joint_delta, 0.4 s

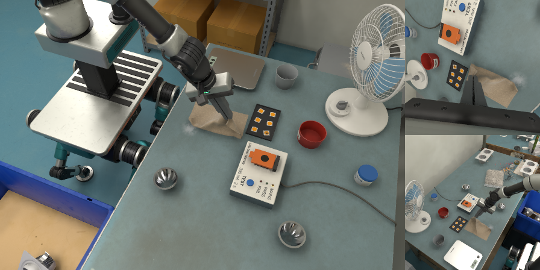R joints -54 46 29 98 -10 22 66, 108 603 102, -18 37 -91, 20 -89 -40, 2. Torso joints 185. Camera 702 757 890, -52 -21 -83, -37 93 -1

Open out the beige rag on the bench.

R515523522433465601413502
